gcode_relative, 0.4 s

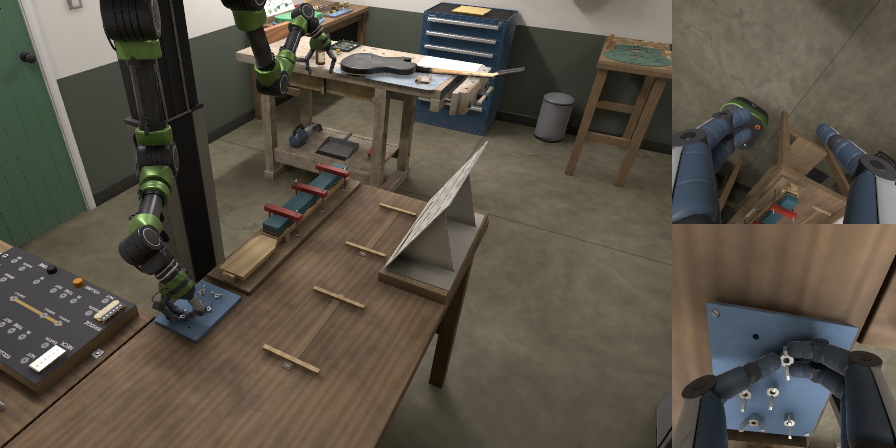R 380 -502 874, 0 0 -100, -97 -26 0, 5, tips 0 -11 129, 12 10 130, -12 10 131. L 79 700 1148, 0 0 -100, 87 50 0, 71, tips 0 45 145, 12 -43 146, -12 -44 146. Base. Camera 1129 -1088 1787, -39 72 -57, 88 48 2

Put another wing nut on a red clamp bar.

T1 G91 G1 X-0.1 Y-0.2 Z10.4 A0.0 B0.0 C0.0 S0.0
T1 M100 (index) 0.0 -1.0 -0.2
